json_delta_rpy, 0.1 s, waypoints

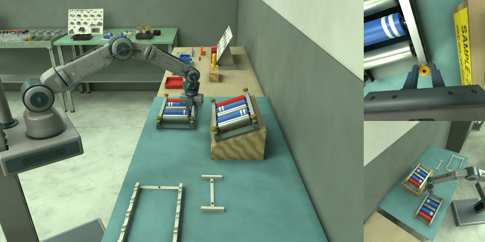R 727 -85 917, 1 0 -100, 70 -72 1, 25. Base. Camera -36 -1312 1637, 44 77 -46, 86 -51 -3

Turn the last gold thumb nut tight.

{"arm": {"position": {"x": -0.6, "y": 0.3, "z": 0.1}, "rotation": {"roll": -0.1, "pitch": 0.5, "yaw": -30.5}, "grip": 0.00}, "base": {"forward": -0.1, "left": 0.0, "turn_left": 0.0}}
